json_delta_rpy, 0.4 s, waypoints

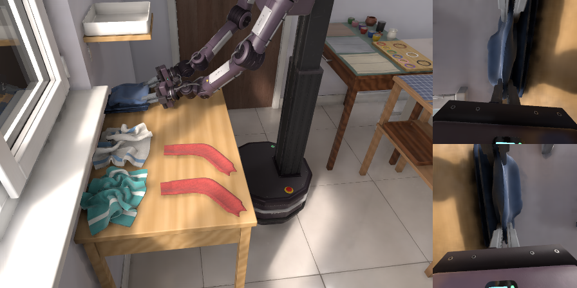R 637 -61 809, 94 18 -28, 29 1 96, 8. L 633 70 808, 94 -16 -29, -29 0 -96, 8. Base. Camera 447 1342 1577, -8 -77 -64, -99 10 0

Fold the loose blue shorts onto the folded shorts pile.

{"right": {"position": {"x": 6.6, "y": 0.2, "z": -0.7}, "grip": 0.05}, "left": {"position": {"x": 7.1, "y": 0.7, "z": -0.9}, "rotation": {"roll": 0.1, "pitch": 0.1, "yaw": 0.0}, "grip": 0.05}, "base": {"forward": 0.0, "left": 0.1, "turn_left": 0.0}}
